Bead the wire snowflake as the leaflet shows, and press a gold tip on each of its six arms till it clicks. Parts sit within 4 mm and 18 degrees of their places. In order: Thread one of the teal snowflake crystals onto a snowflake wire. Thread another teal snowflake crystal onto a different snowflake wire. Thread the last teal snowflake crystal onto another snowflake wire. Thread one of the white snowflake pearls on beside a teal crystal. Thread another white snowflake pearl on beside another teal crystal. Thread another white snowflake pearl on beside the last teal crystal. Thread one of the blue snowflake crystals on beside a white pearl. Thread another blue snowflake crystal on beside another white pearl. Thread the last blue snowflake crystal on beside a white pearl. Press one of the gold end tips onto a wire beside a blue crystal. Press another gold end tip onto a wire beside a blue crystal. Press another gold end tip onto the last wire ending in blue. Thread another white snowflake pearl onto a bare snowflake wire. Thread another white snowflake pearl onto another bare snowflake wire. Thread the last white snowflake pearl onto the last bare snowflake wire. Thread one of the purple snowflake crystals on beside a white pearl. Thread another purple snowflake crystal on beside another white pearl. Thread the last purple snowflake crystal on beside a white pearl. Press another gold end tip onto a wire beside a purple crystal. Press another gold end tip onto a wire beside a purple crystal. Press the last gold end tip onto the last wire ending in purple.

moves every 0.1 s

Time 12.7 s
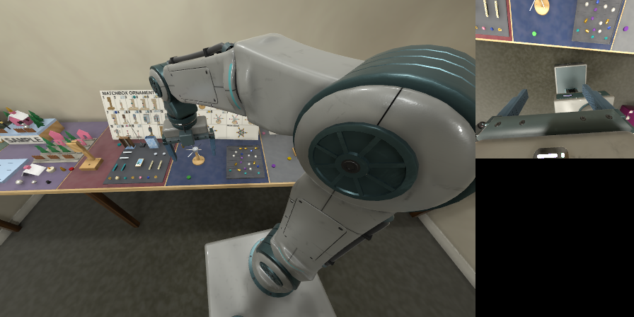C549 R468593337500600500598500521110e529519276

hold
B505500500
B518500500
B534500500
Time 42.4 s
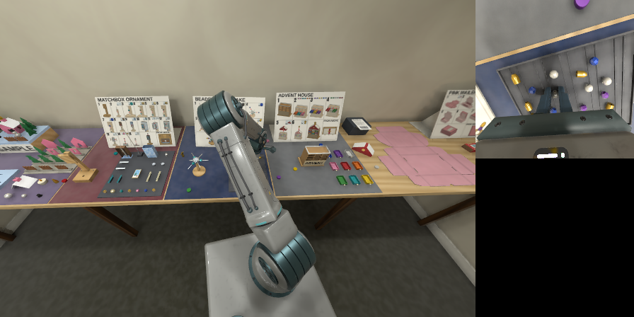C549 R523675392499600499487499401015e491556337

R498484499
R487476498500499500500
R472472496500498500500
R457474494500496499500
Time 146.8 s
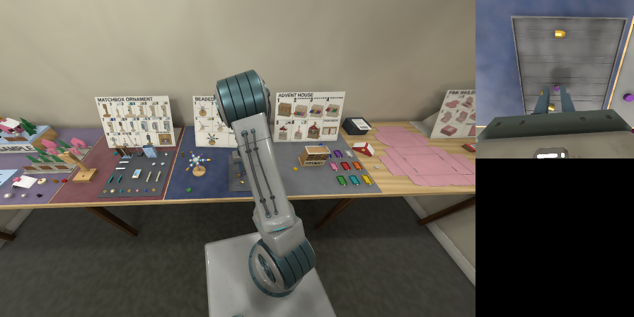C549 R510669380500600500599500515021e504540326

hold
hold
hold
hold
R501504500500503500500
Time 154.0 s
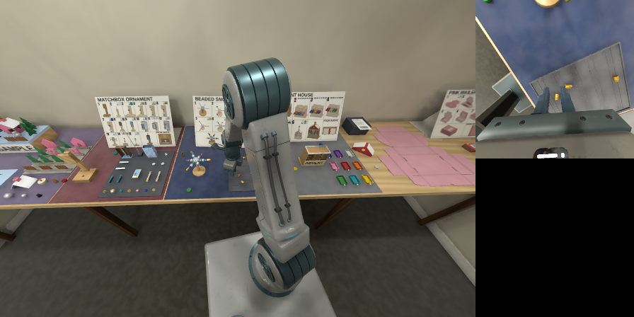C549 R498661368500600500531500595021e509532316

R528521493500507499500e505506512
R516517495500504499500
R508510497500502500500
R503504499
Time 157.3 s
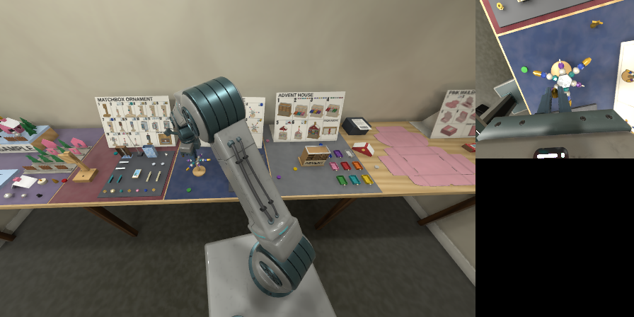C549 R446645379501600500509500600012e489541317

R450508513500491501500
R466519510501492501500
R482523506501494501500
R496519503
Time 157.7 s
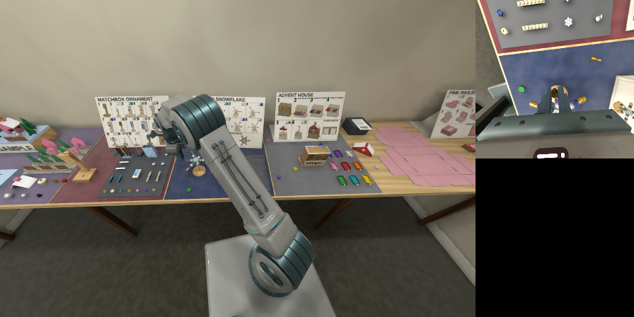C549 R430651383501600500498500600012e480552323

R502511502500498500500
hold
hold
hold
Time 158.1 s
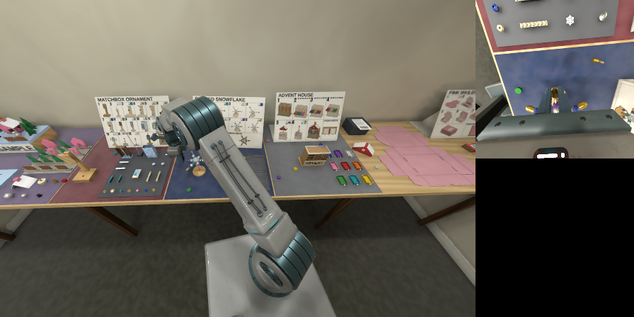C549 R431654384501600500496500600012e480553324

hold
hold
R502500500
R504500500
R506500500
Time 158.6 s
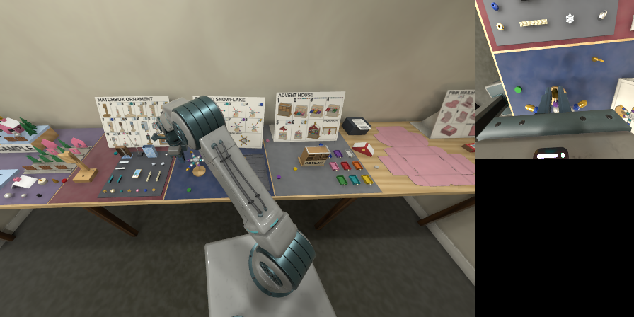C549 R432654384500600500496500600012e480553324

R507500500
R507500500
R507500500
R505500500
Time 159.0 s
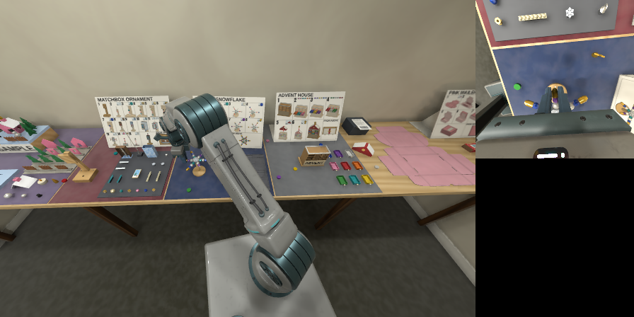C549 R434654384500600500496500600012e482551324

R504500500
R504500500
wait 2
R501500500
R500500500
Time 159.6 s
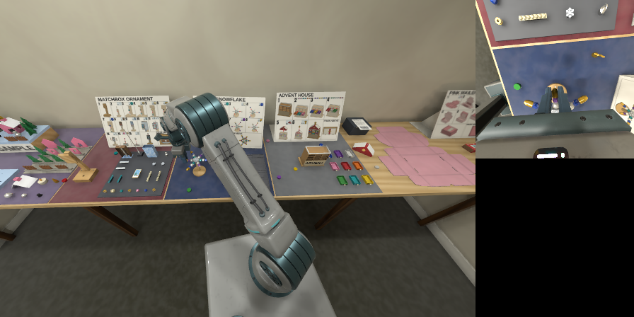C549 R435654384500600500496500600012e482551324

R499500500
hold
hold
R500500500501500500515
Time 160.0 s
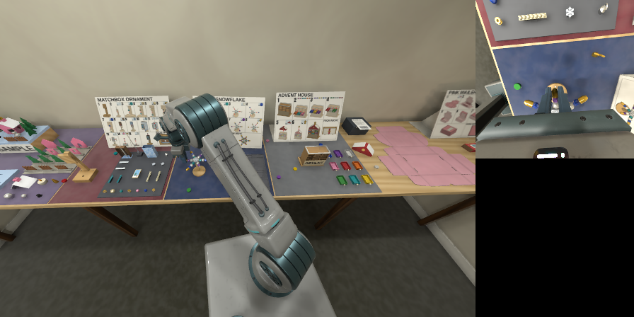C549 R434654384500600500496500600012e482552324

R500500500501500500508
R500500500500500500500
hold
R500495500
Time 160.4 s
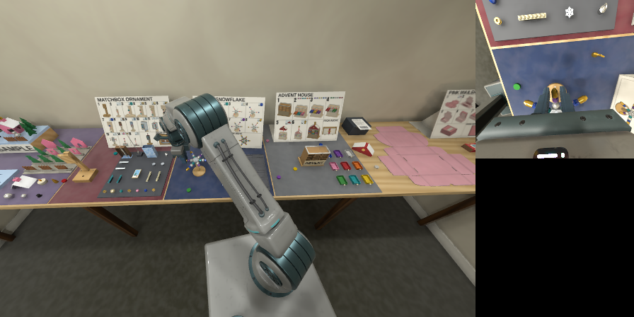C549 R434654384501600500496500600020e482551324

R500487499
R509481498500506500500
R525481497500515500500
R543486496500526500500e517477484
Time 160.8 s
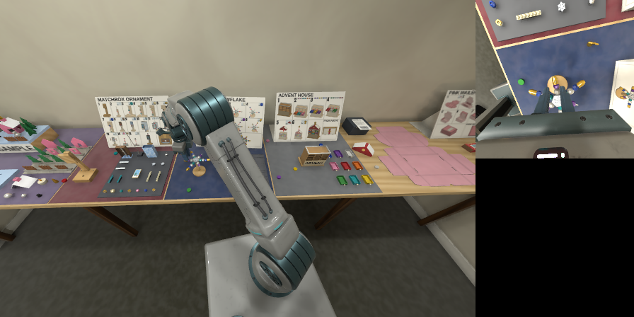C549 R441647383500600501511499599020e485547321

R557493494500538500500e519477482
R564501493500546500500e519479484
R567507493499548500500e518483488
R566513493499549500500
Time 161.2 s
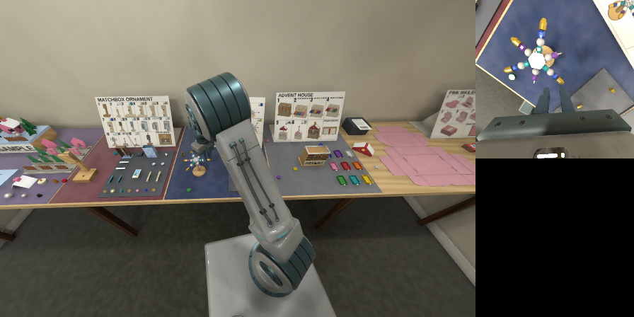C549 R468648380500600500570500571020e493538315

R565518493500549500500
R562522494500549499500
R559526494499549499500
R550529495499546500500
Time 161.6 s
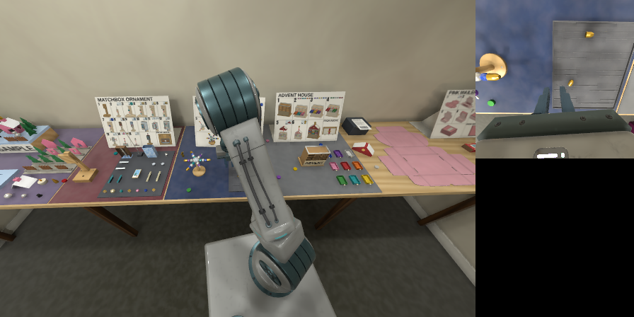C549 R494658378500600499600500506020e498536316

R538530496500541500500
R525526497500532500500
R513520498500521499500
R506512499500511499500
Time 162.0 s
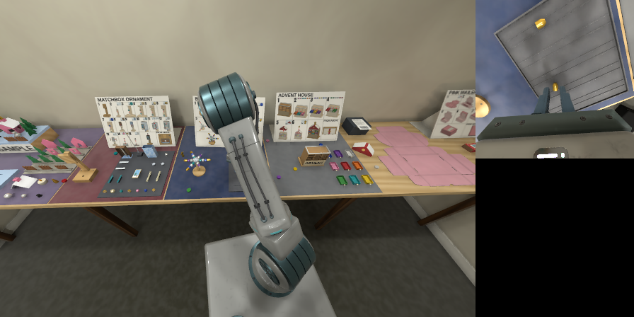C549 R503668377501600499594499465020e497540322

R502504500500504500500
hold
hold
R499500500
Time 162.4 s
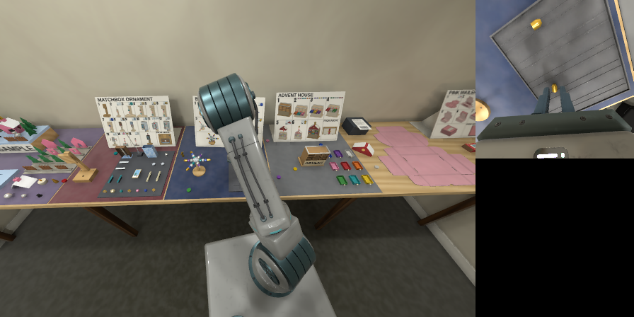C549 R504669377500600499593500463020e496541323

hold
R500501500
R500504500
R500507500
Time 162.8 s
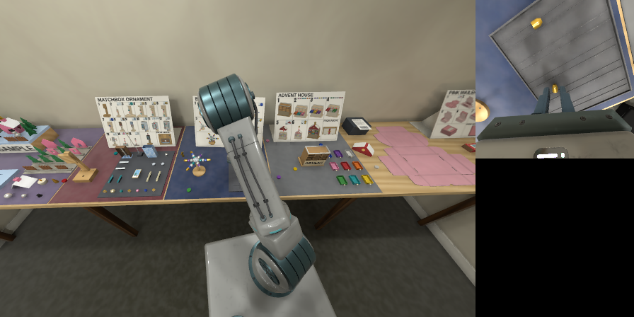C549 R504670377500600499593499463020e496541323

R500511500
R500513500
R500511500
R500507500e496505503
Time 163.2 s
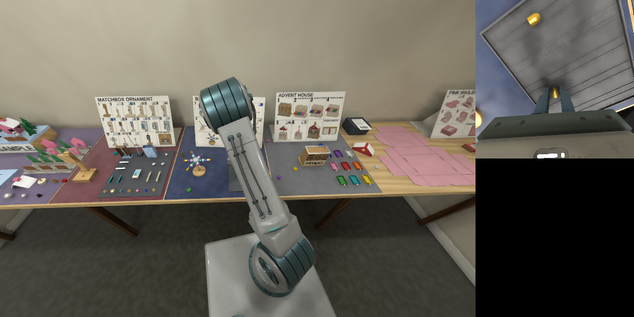C549 R504675377500600499593499463020e496544326

R500503500
hold
R500500500
hold
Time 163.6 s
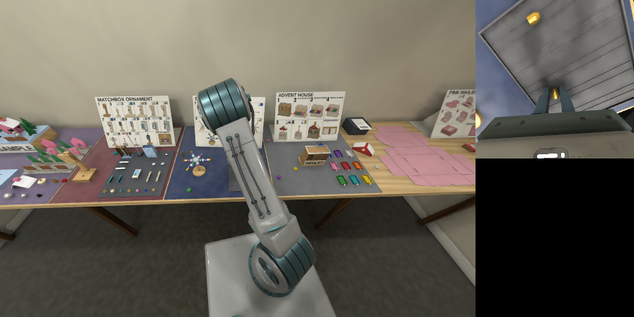C549 R503675377500600499593500463020e495545327

R500500500500500500489
hold
hold
hold
R500499500
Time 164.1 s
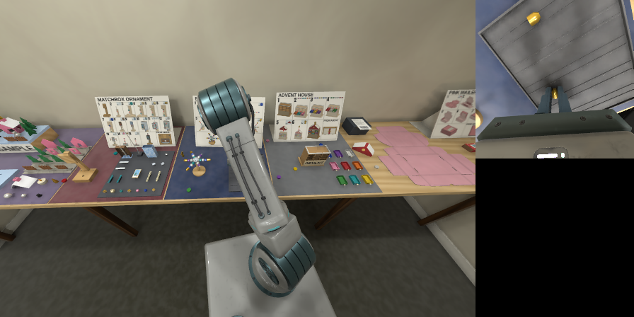C549 R504675377500600499593500463012e495545327

R500492500
R498484501
R488477508
R477474517500501500500
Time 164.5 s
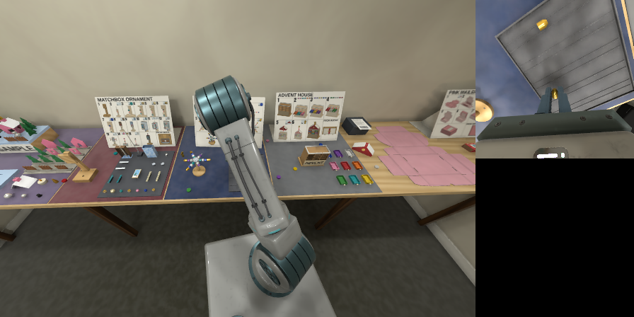C549 R500668379500600499593500463012e494542323

R465476526500502500500
R456479532500503500500
R450483534500503500500
R449485533500503500500
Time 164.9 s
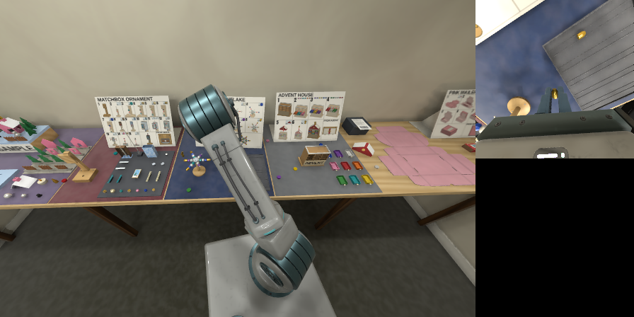C549 R481659392501600499591499459012e487546322

R449487529500503500500
R451489525501503501500
R456492517501503501500
R464495508500503501500
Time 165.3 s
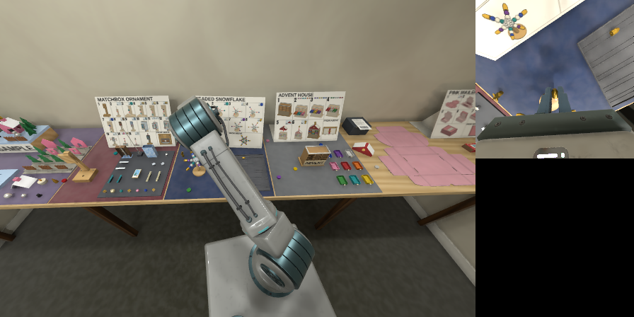C549 R461655401501600499589499455012e478555325

R476497500
R487499494500501500500
R495499495
hold
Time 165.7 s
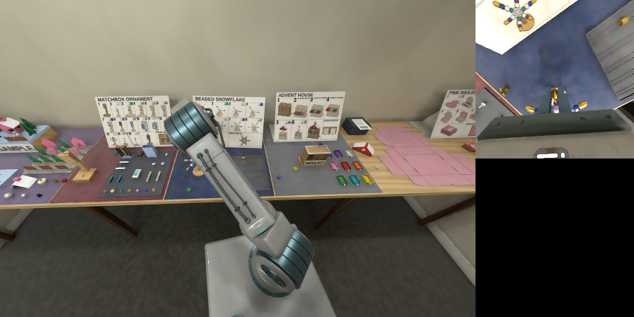C549 R456654400501600499589499453012e476556324

hold
R500500498e497500497
R498500497
R497501495
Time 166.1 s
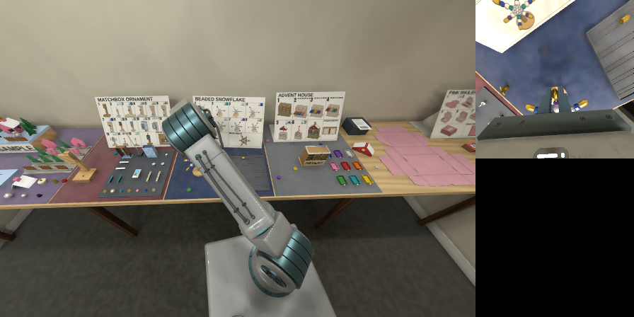C549 R455654399501600499589499454012e475556323

R498500495
R498499494
R497500494
R497500495
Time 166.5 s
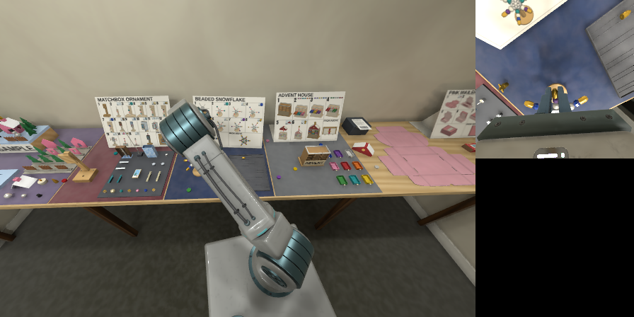C549 R455654397501600500589499453012e474555321

R498500496
hold
R498500497
hold
R498500497
hold
R499500498
R500500500
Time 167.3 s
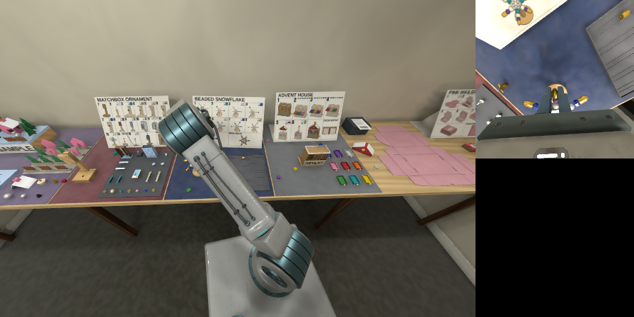C549 R454654396501600500589499453012e474555321

hold
R500500500
R500500500
hold
R500500500500500501514
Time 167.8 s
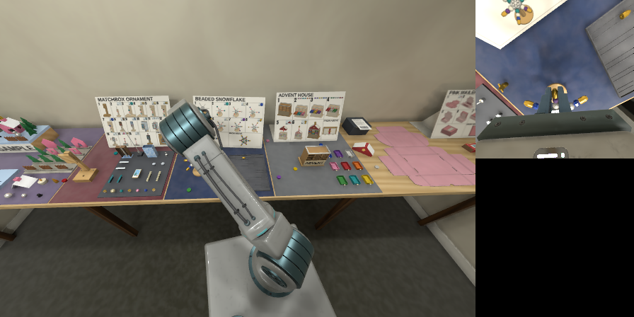C549 R455654397501600499589499454012e474555321

R500500500500500501508
R500500500500500500500
hold
R501499501
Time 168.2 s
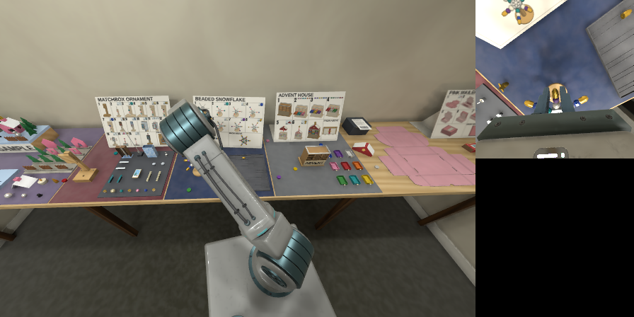C549 R455654397500600500589500454020e475555321

R504495506
R509491512
R519490517500504500500
R531493518500509500500
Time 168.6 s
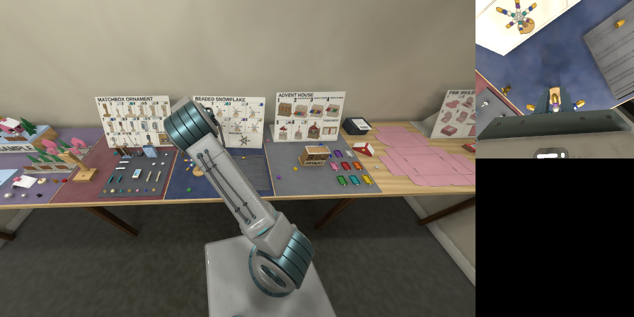C549 R459651401500600500588499452020e477555324

R546502515500517500500
R557510510500525500500
R561517506500531500500e511501511
R561520504500533500500e509504512
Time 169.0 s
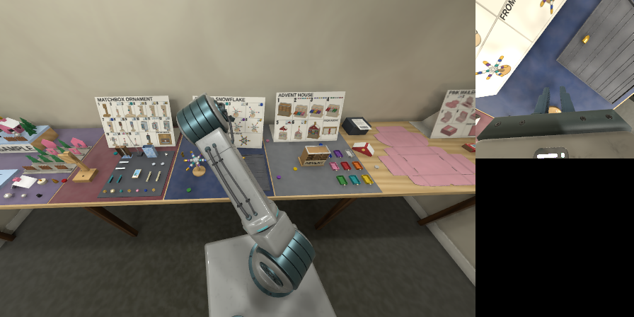C549 R481655406500600499566499425020e482555329

R558523502500534500500
R555523501500534500500
R546521501500530500500
R536518501500525500500
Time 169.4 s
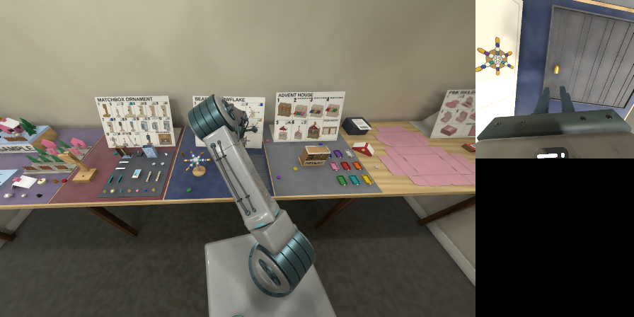C549 R504664407499600499524499403020e487558335

R524514501500518499500
R515509501500512499500
R507505500
hold
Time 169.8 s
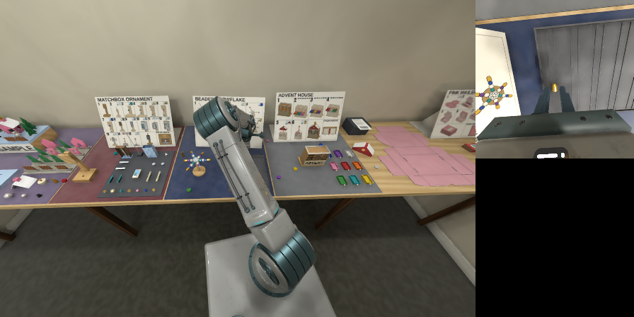C549 R511669407500600499504499400020e488561339

hold
hold
R500503499
R501507499
R501512499
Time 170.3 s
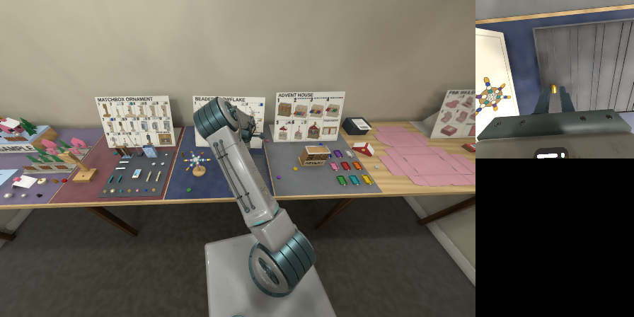C549 R511670407500600499505499400020e488561339

R501513500
R500511500
R500508500
hold
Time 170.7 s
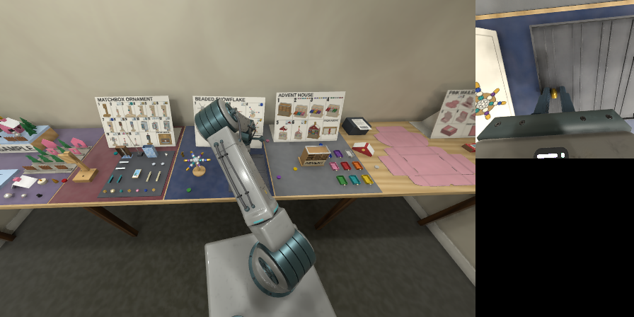C549 R511675407500600499505499400020e488564341

hold
R500500500500501500500
hold
hold
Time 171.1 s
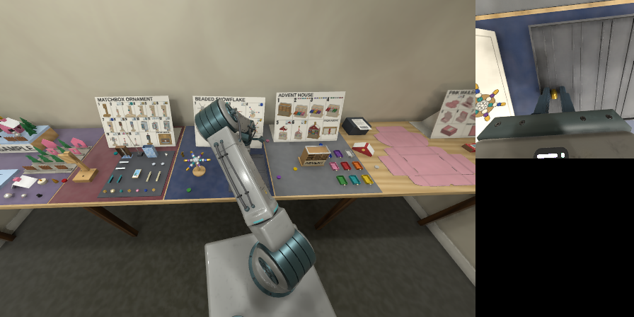C549 R511675407500600499504499400020e488564341

R500500500500500500489
hold
hold
hold
R500499499
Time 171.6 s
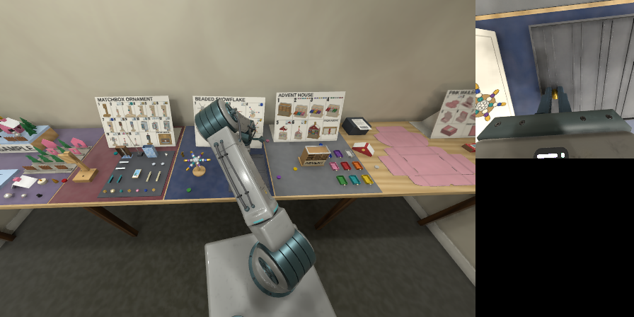C549 R511675407500600499504499400012e488564341

R500492499
R498484498
R490477490500504500500e492486483
R480474480500509500500e485481473
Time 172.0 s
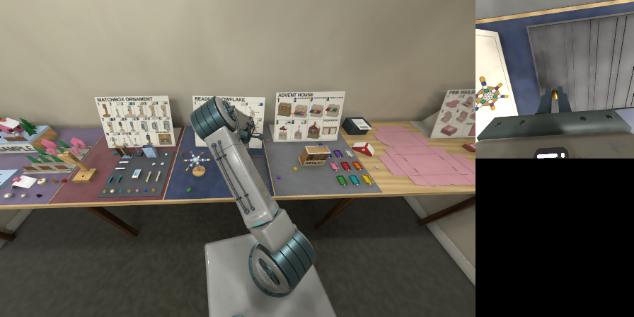C549 R509668404500600499500499400012e486560337

R468475469500516500500e479479463
R461479462500522500500e475480457
R456484459500525500500e473484454
R454486459500526500500e474488454
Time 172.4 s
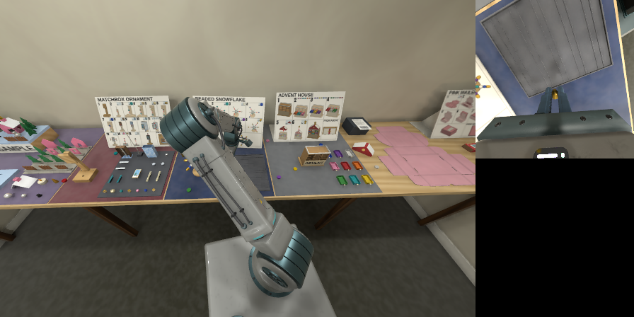C549 R492659388500600500468500405012e477552319

R453489460499526500500
R452490461499526500500
R452492464499526500500
R453494469500526500500
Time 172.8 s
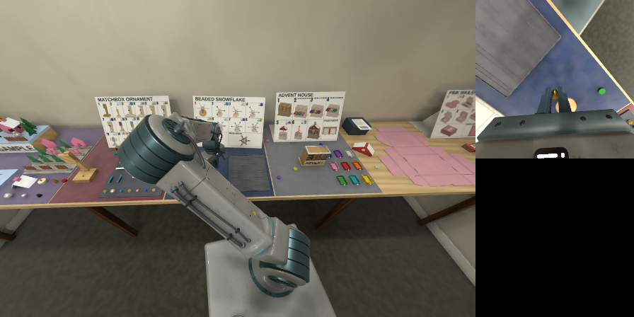C549 R471655372500600500434500425012e468549300

R458496479500524500500
R465497490500521500500
R476498500499515501500
R487499506500509501500e491510500
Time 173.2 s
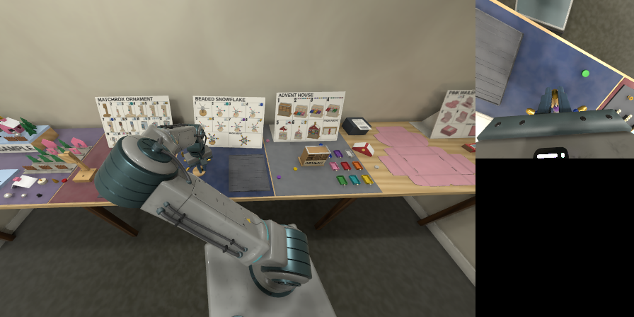C549 R458654368499600500417499445012e461553291

R495500505500504500500
hold
hold
hold
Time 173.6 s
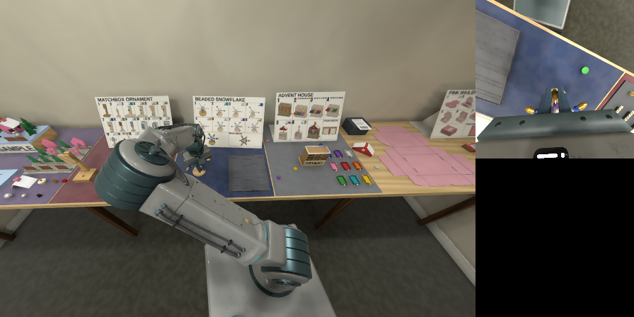C549 R457654369500600500415500447012e459555291

R499500502
R497500504
R497500505
R497500506
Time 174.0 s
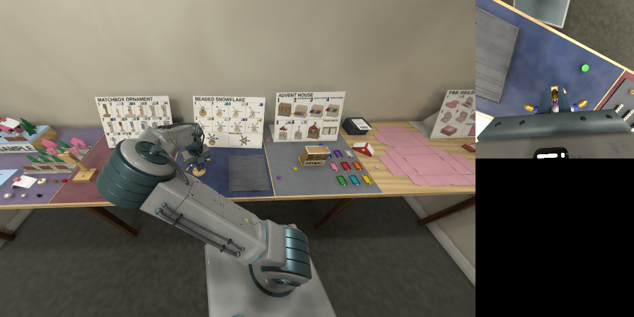C549 R456654371500600500416500446012e459555292

R497500506
R496500506
R497500504
R497500503
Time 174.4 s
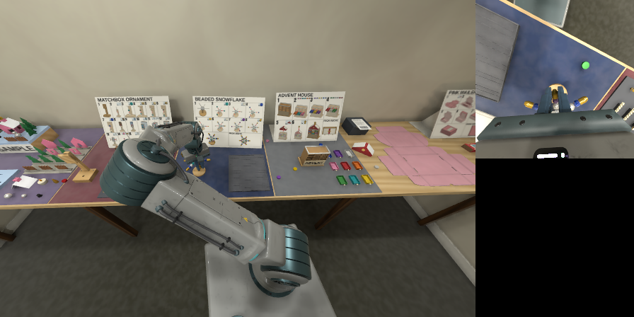C549 R455655372500600499415500447012e458557294

R497500503501500501500
hold
hold
R499500502
R500500500
